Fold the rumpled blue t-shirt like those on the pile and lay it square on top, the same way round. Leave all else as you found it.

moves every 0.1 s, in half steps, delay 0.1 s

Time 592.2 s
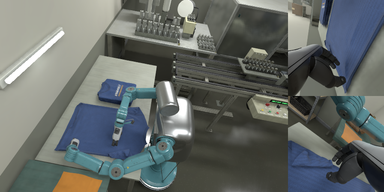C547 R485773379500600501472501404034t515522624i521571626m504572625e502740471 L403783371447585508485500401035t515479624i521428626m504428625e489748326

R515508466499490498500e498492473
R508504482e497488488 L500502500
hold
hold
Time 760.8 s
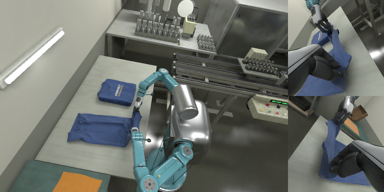C547 R515767452501600500451500413000t515538625i521551626m503547624e569727529 L512767388501600500521500402000t514463626i521449626m503447627e528712294

R451506504501518502500 L450506502498478501500
R451508504501520502500 L450508502498478501500
R453508502500520500500e478496487 L450508502501478502500
R452508501500520500500 L450508502501476502500
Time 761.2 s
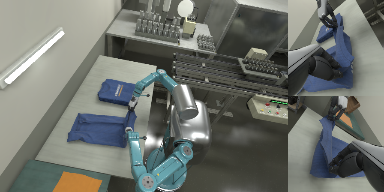C547 R505768453501600500439501421000t515538625i521551626m503547624e564727526 L501768389501600500536500407000t514463626i521449626m503447627e526712296

R450508502501520502500 L451508504500476500500
R453510502499518503500 L453508502500478500500
R453510502499516503500 L453508502500478500500
R453510502500516500500 L452510501498476501500e489496516
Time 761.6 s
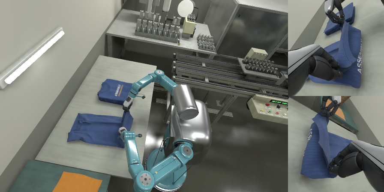C547 R494770453500600500429500430000t515538625i521551626m503547624e559728523 L491770390501600500551500414000t514463626i521449626m503447627e523713300

R451510504500518500500 L452512501499476503500e488496519
R453512502500518500500 L452512501501478502500e488500519
R457512502501516502500 L455512503500480500500
R462510502501514502500 L460510503500482500500
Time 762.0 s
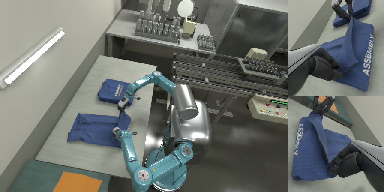C547 R484772453501600499421501439000t515538625i521551626m503547624e554729519 L481772390501600500565500424000t513463626i521449626m503447627e521713304

R469510502501510502500 L470508501501484502500
R478508502500508500500 L478506499501488502500
L488504500
R496500500 L496502500498498501500
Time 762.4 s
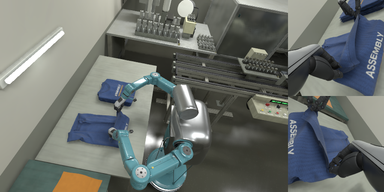C547 R478774454501600500416501445000t515538625i521551626m503547624e551730516 L475774390500600501572500431000t513463626i521449626m503447627e519714306

R500500500501500502500 L500500500
hold
hold
hold
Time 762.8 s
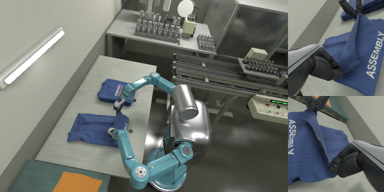C547 R478774454500600500416500445000t515538625i521551626m503547624e551730516 L475774390500600500573500431000t513463626i521449626m503447627e519714306

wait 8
R487502501500504500500 L487502501500494500500
R470504501500510500500 L473506502500488500500
R457508502500516500500 L459508501500482500500
R450508502500520500500e476496475 L450508502500480500500
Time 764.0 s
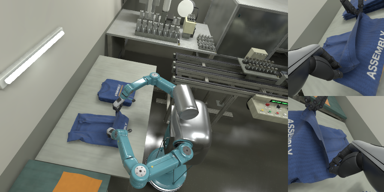C547 R474775454500600500414500449000t515538625i521551626m503547624e548730513 L471775391500600500576500436000t513463626i521449626m503447627e518714309

R448508503501522502500 L446508504500478500500
R446506504501522502500 L446508504500476500500
R446506504500520500500 L445506502499476503500e485500537
R445506502498518501500 L447506501499478503500e486498536
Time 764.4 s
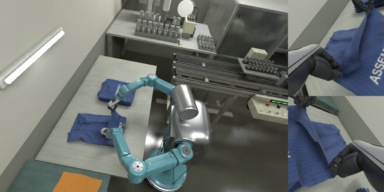C547 R463776455501600500407501463000t515538625i521551626m503547624e543730506 L460776391501600500586500449000t513463626i521449626m503447627e514715316

R450506502499516503500 L450504502500480500500
R455506503501514502500 L454506501500482500500
R466502502501512502500 L464504503499486503500
R475500501501508502500 L477502500499490503500
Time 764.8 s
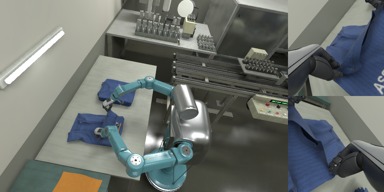C547 R453778455500600499403500474000t515538625i521551626m503547624e538730499 L450778392500600500592500462000t513463626i521449626m503447627e512716323

L488500500
hold
hold
hold
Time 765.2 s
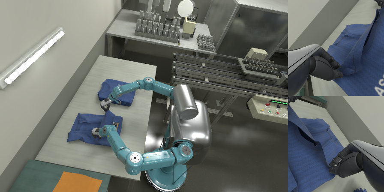C547 R451777455500600500403500476000t515538625i521551626m503547624e537730498 L447778392500600500594500465000t513463626i521449626m503447627e512717324

hold
B504500500
B515501500
B531503500
R494506501 B543504500
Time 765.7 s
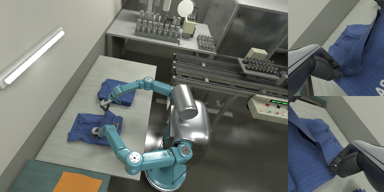C547 R447777456499600500403499476000t515538625i521551626m503547624e531730499 L444777392499600500594501465000t513463626i521449626m503447627e505717324

B548505500
B545505500
B535503500
B518501500
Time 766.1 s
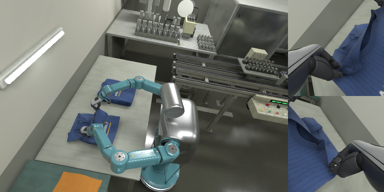C547 R426778457500600500403500476000t515538625i521551626m503547624e511730500 L423778393500600500594500465000t513463626i521449626m503447627e486717325

L503496501500500500500
hold
hold
hold
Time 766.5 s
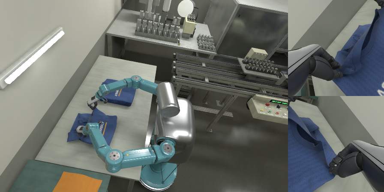C547 R424777457499600500403499476000t515538625i521551626m503547624e511730500 L421777394500600500594500465000t513463626i521449626m503447627e485717325

hold
hold
hold
hold
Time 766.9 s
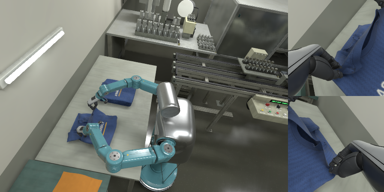C547 R424778457500600500403500476000t515538625i521551626m503547624e511730500 L421778394500600500594500465000t513463626i521449626m503447627e485717325

hold
hold
hold
R491500501499502505500 L491500501500498504500
R482502501499504510500 L482502501503498510500
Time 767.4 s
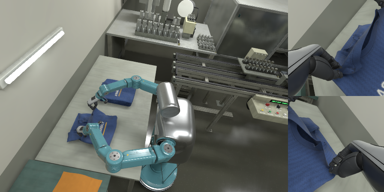C547 R424778457499600500403499476000t515538625i521551626m503547624e511730500 L420778394500600500594501465000t513463626i521449626m503447627e485717325

R474504504496506514500 L474504504505498513500
R469504502496508516500 L469506502506496518500
R465506504497510518500 L465506504506496518500
R467508503497508518500 L465506504506496518500
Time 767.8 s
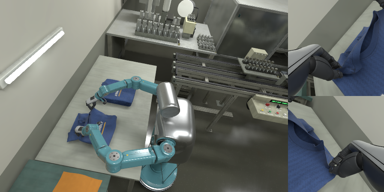C547 R417778458489599498402488481000t515538625i521551626m503547624e510733498 L414778394489599504594512467000t513463626i521449626m503447627e485720326

R467508503497508518500 L467508503507494519500
R467508503498508520500 L468508505507494519500
R467510503498508520500 L468510505505494520500
R466512506498506520500 L467510508504494519500
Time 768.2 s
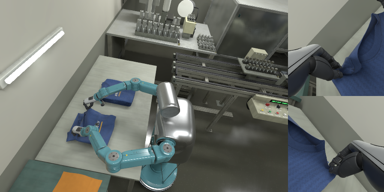C547 R410780458475597497404475487000t515538625i521551626m503547624e510736496 L407780395476597507593525472000t513463626i521449626m503447627e484724328

R466512506498506520500 L467514508504494519500
R468514505498506520500 L466516506506494518500
R469516502498508520500 L469516507507494519500e500528519
R470518504499508517500 L471518506504494519500
